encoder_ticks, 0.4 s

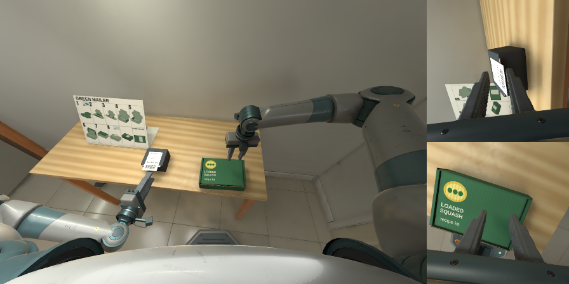R joints 84 34 -104 120 75 -72 83, 493 -102 979, 2 9 -100, 9 -99 -9, 41. L joints 41 63 -123 132 -60 -85 27, 414 305 924, 95 -8 -31, -31 2 -95, 30. Torso joints 850. Base. Head 0 52. Camera 130 1 1568, 61 0 -79, 0 -100 0
3002,2432,865,3409,2907,1224,2993,41,2518,2759,652,3545,1371,1075,2357,30,850,0,0,2048,2049,2639

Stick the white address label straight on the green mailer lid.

3001,2408,877,3386,2927,1203,3087,41,2520,2807,645,3519,1345,1119,2409,30,852,0,0,2048,2048,2639
